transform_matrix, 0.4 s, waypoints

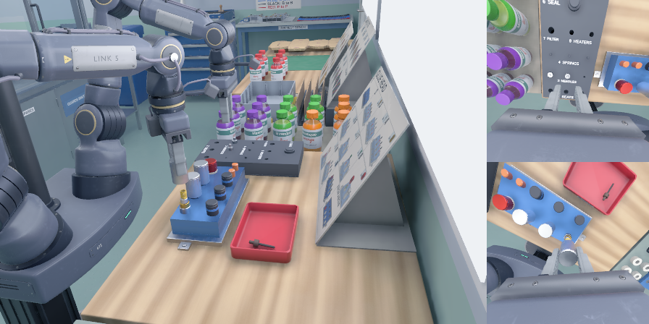R 400 -55 125, 0 0 -100, 59 -81 0, 33. L 408 293 106, 0 0 -100, 1 -100 0, 28. Base. Camera 720 -724 475, -23 87 -44, 97 23 -7
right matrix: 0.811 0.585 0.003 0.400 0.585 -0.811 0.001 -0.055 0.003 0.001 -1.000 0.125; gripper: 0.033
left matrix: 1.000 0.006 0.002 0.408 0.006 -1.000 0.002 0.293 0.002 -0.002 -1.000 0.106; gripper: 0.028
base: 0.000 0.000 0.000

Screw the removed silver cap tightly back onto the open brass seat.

right matrix: 0.767 0.642 0.001 0.400 0.642 -0.767 0.001 -0.055 0.001 0.000 -1.000 0.096; gripper: 0.000
left matrix: 1.000 0.006 0.002 0.408 0.006 -1.000 0.003 0.294 0.002 -0.003 -1.000 0.106
